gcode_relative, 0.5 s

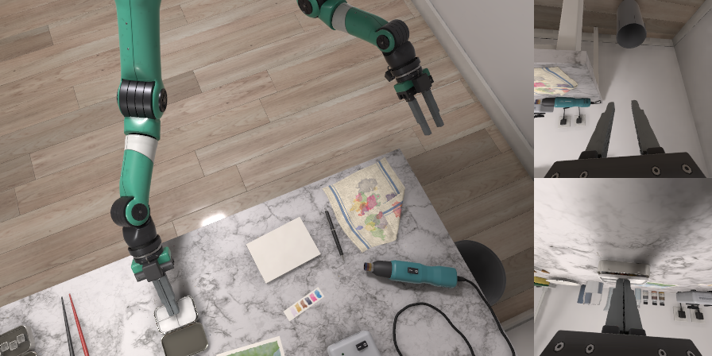R 598 -385 39, 82 2 -57, -2 100 0, 0. L 404 348 83, 83 22 -50, -26 97 0, 30. Base. Camera 700 -197 989, -32 11 -94, 34 94 0

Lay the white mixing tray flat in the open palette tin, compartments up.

T1 G91 G1 X-0.6 Y0.0 Z-2.6 A0.0 B0.0 C0.0 S0.0
